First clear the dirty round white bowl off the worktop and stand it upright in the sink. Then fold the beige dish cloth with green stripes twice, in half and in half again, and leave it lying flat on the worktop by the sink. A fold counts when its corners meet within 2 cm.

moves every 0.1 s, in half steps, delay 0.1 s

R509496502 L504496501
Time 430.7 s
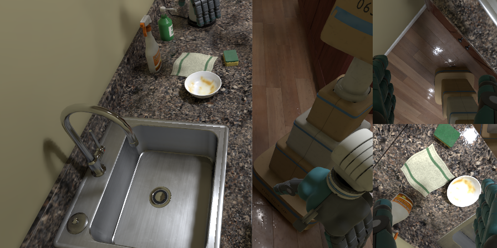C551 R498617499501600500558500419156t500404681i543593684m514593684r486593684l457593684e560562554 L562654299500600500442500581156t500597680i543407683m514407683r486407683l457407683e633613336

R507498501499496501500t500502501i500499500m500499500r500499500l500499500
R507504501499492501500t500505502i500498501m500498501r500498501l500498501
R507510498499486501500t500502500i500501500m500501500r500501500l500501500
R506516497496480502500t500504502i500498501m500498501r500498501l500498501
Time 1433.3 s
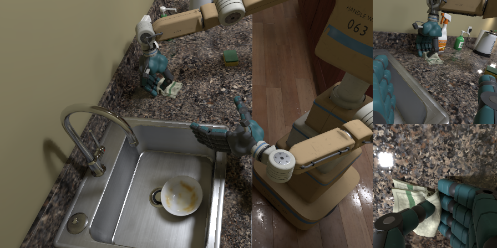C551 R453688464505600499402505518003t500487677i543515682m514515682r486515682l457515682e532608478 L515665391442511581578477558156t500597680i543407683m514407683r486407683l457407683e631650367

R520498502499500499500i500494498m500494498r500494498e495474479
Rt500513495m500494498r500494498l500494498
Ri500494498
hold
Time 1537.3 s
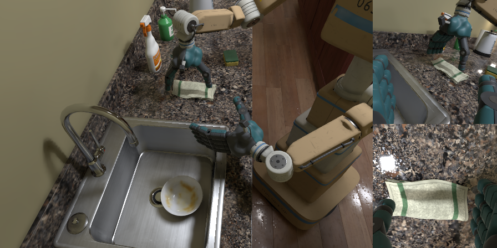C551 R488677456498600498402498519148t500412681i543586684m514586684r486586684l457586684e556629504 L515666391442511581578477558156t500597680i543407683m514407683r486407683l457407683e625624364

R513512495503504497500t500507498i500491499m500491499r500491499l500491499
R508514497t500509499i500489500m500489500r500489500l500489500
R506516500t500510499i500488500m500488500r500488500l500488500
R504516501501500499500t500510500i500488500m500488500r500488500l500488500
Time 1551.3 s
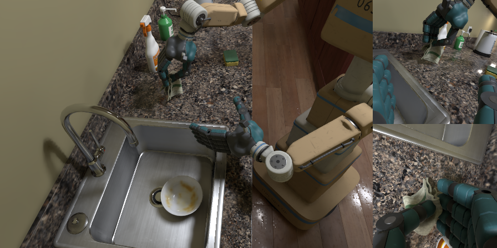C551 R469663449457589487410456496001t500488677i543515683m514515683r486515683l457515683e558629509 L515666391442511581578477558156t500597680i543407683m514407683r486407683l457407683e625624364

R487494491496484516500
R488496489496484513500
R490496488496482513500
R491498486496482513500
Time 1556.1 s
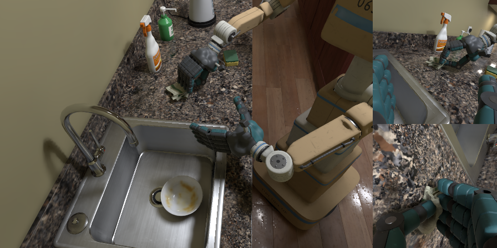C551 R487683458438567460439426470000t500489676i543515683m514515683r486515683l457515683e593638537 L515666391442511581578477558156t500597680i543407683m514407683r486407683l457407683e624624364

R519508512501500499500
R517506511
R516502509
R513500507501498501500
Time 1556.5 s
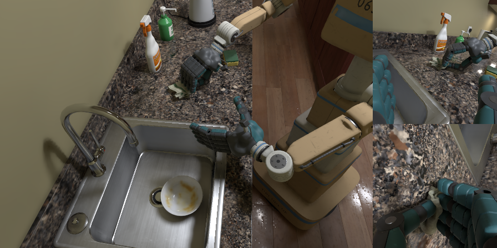C551 R491685461438568460439427470000t500489676i543515683m514515683r486515683l457515683e596638540 L515666391442511581578477558156t500597680i543407683m514407683r486407683l457407683e624624364

R510498504
R507498501500500500500
hold
R503496500
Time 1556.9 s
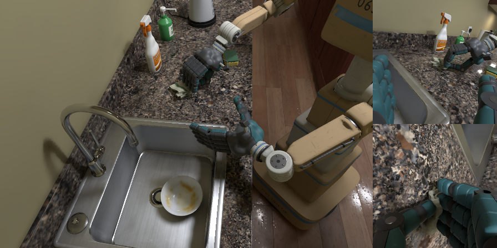C551 R492686461438568460439427470000t500489676i543515683m514515683r486515683l457515683e597637540 L515666391442511581578477558156t500597680i543407683m514407683r486407683l457407683e624623364

hold
Rt500510496i500493497m500493497r500493497
R503494500t500506498i500495498m500495498r500495498l500495498
R503490500t500504499i500496499m500496499r500496499l500496499
R503490500t500501500i500498499m500498499r500498499l500498499
R503492500t500494503i500501500m500501500r500501500l500501500
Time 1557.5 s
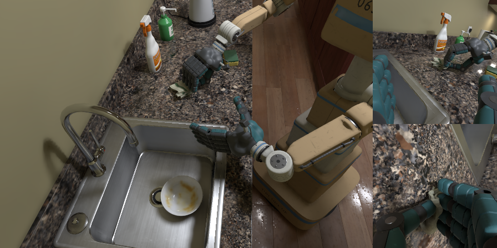C551 R492685461438568460439427470001t500488677i543515683m514515683r486515683l457515683e597637541 L515666391442511581578477558156t500597680i543407683m514407683r486407683l457407683e624624364

R504490501t500485503i500508500m500508500r500508500l500508500
R506488503t500490503i500503500m500503500r500503500l500503500
R507488504t500485502i500507500m500508500r500508500l500507500
R509488502t500494501i500502500m500502500r500503500l500502500
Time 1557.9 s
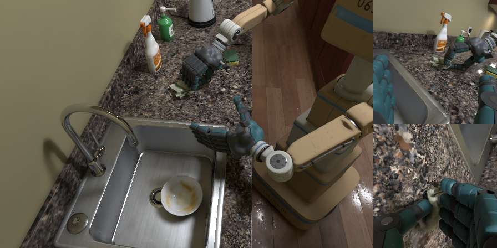C551 R492683462438568460439427470016t500479680i543520683m514520683r486520683l457520683e597636542 L515666391442511581578477558156t500597680i543407683m514407683r486407683l457407683e624624364

R509486502t500491501i500507500m500507500r500507500l500507500
R506486503t500489500i500511500m500511500r500511500l500511500
R504490501t500487500i500513500m500513500r500513500l500513500
hold
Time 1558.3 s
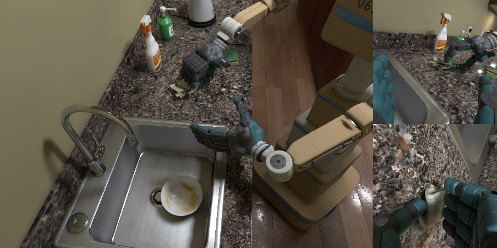C551 R493681462438568460439427470035t500469680i543529684m514529684r486529684l457529684e597635544 L515666391442511581578477558156t500597680i543407683m514407683r486407683l457407683e624623364

hold
hold
R501492499503502497500t500497500i500502500m500502500r500502500l500502500
R499486499505502491500t500497500i500502500m500502500r500502500l500502500
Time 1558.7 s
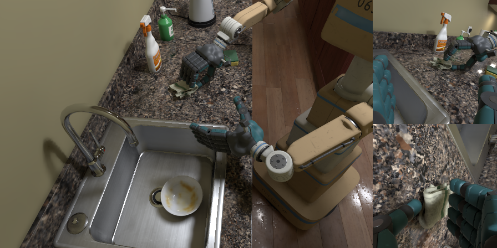C551 R493681462438568460439427470049t500461680i543536684m514536684r486536684l457536684e597635544 L515666391442511581578477558156t500597680i543407683m514407683r486407683l457407683e624623364

R496478499507504487500t500492500i500507500m500507500r500507500l500507500 L507494501
R494476500508506483500t500497500i500502500m500502500r500502500l500502500
R493476499509508478500t500493500i500507500m500507500r500507500l500507500
R493478496512510475500t500497500i500502500m500502500r500502500l500502500
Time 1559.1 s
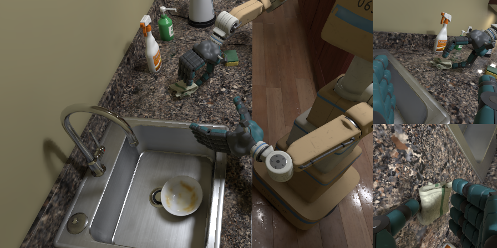C551 R491678462446578467428438469059t500456680i543541684m514541684r486541684l457541684e587632542 L515666391442511581578477558156t500597680i543407683m514407683r486407683l457407683e624623364

R493482496512510475500t500492500i500507500m500507500r500507500l500507500
R493486493510510474500t500497500i500502500m500502500r500502500l500502500
R493490493510510474500t500493500i500507500m500507500r500507500l500507500
R490490493510510474500t500497500i500502500m500502500r500502500l500502500
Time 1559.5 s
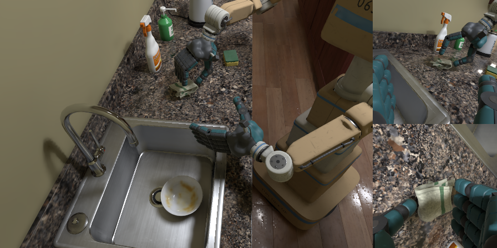C551 R490675461459588476417453470068t500452680i543545683m514545683r486545683l457545683e578631536 L515666391442511581578477559156t500597680i543407683m514407683r486407683l457407683e624623364

R490490493509512476500t500492500i500507500m500507500r500507500l500507500
R488488492509512476500t500497500i500502500m500502500r500502500l500502500
R488490489510510474500t500493500i500507500m500507500r500507500l500507500
R490492488510510474500t500497500i500502500m500502500r500502500l500502500
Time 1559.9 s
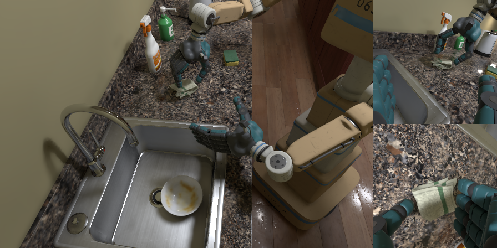C551 R487674460475596485407472475078t500447680i543550684m514550684r486550684l457550684e567630525 L515666391442511581578477559156t500597680i543407683m514407683r486407683l457407683e624623364

R490494488509510478500t500492500i500507500m500507500r500507500l500507500
R490494491508510483500t500497500i500502500m500502500r500502500l500502500
R493492493507506487500t500493500i500507500m500507500r500507500l500507500
R496492496504504490500t500489500i500511500m500511500r500511500l500511500
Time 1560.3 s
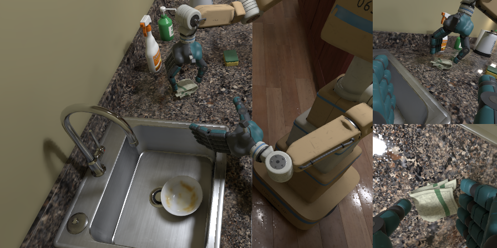C551 R484674458490599492402489481088t500442680i543555684m514555684r486555684l457555684e558628512 L514666391442511581578477559156t500597680i543407683m514407683r486407683l457407683e624624364

Rt500484500i500516500m500516500r500516500l500516500
Rt500481500i500517500m500517500r500517500l500517500
Rt500483500i500514500m500514500r500514500l500514500
hold
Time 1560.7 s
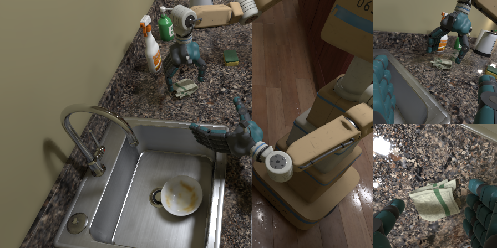C551 R484674458494600493402492482124t500425681i543574684m514574684r486574684l457574684e555626508 L515666391442511581578477558156t500597680i543407683m514407683r486407683l457407683e624624364

hold
R504498501501500501500t500499500i500501500m500501500r500501500l500501500
R506500505500498503500t500504500i500499500m500499500r500499500l500499500
R510500509500496506500t500501500
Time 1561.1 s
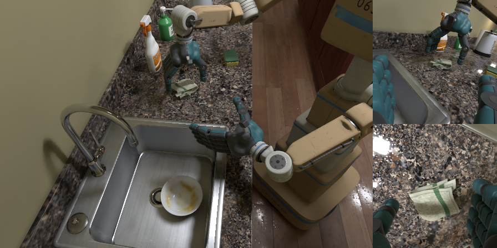C551 R484674458493600494402492481133t500419681i543578684m514578684r486578684l457578684e555626508 L515666391442511581578477558156t500597680i543407683m514407683r486407683l457407683e624624364

R512502514499494507500t500506500i500493500m500493500r500493500l500493500
R512504517499494507500t500510500i500489500m500489500r500489500l500489500
R513508518500494508500i500489500m500489500r500489500l500489500
R513508515500492508500t500510500i500489500m500489500r500489500l500489500
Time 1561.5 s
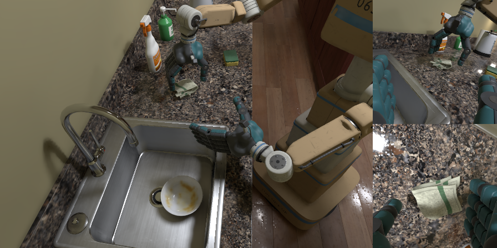C551 R485676461488599493403487477118t500426681i543570684m514570684r486570684l457570684e558628513 L515666391442511581578477558156t500597680i543407683m514407683r486407683l457407683e624624364

R513508512500492508500t500510500i500489500m500489500r500489500l500489500
R513508509500492508500t500510500i500489500m500489500r500489500l500489500
R514508508499492510500t500510500i500489500m500489500r500489500l500489500
R514510508499492510500t500510500i500489500m500489500r500489500l500489500
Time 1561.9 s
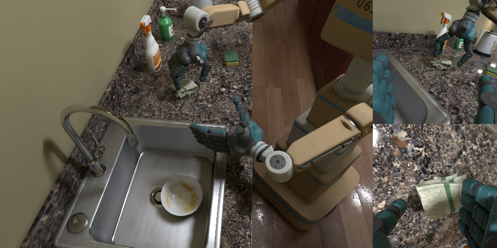C551 R488679463481598492407479471093t500437681i543556684m514556684r486556684l457556684e565631520 L515666391442511581578477558156t500597680i543407683m514407683r486407683l457407683e624623364

R514510508500494508500t500510500i500489500m500489500r500489500l500489500
R512512505499496507500t500511500i500488500m500488500r500488500l500488500
R510510504498498509500t500511500i500488500m500488500r500488500l500488500
R509510502498500509500t500511500i500488500m500488500r500488500l500488500
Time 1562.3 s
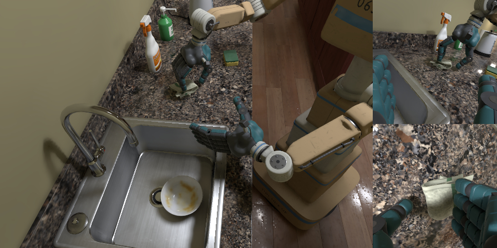C551 R490682465476597491409474468072t500446681i543544684m514544684r486544684l457544684e568632522 L515666391442511581578477558156t500597680i543407683m514407683r486407683l457407683e624623364

R509510502497500506500t500511499i500488499m500488499r500488499l500488499
R509510502499500504500t500512499i500494499m500494499r500494499l500494499
R507506501499500504500t500513500i500495500m500495500r500495500l500495500
R507506501t500502500i500499500m500499500r500499500l500499500
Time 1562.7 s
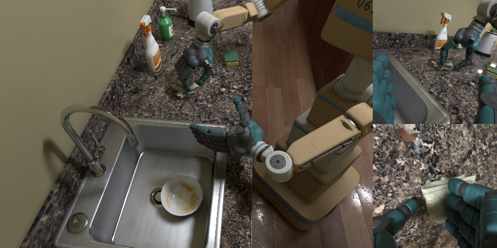C551 R491685465471595489410470468047t500459680i543532683m514532683r486532683l457532683e573635525 L515666391442511581578477558156t500597680i543407683m514407683r486407683l457407683e624623364

R506506503500500503500t500507498i500495499m500495499r500495499l500495499
R504506501500500500500t500504500i500498500m500498500r500498500l500498500
R503504500501500496500t500505499
Rt500510497i500497499m500497499r500497499l500497499
